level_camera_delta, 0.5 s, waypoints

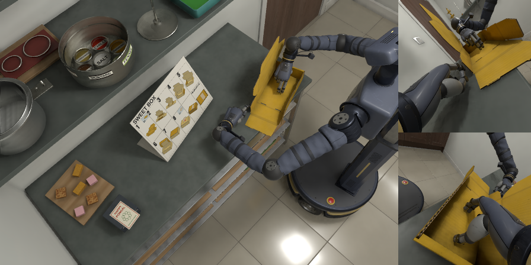R 310 1554 1050, -1 100 -1, -41 -1 -91, 72, tips 15 4 125, 21 91 125, 4 90 126, -12 31 64, -21 38 54. L 77 1572 881, 25 86 44, -44 50 -74, 0, tips 32 -78 95, 29 -110 121, 6 -41 64, -9 -37 59, -22 -37 55. Base. Camera 2392, -8 89 45, 100 9 0

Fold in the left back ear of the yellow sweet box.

R500507501501500499503t497501500i500500500m500507501r500500500l500500501 L535497481494492501500t500500500i500500500m500500500r500500500l500500500 B500500501
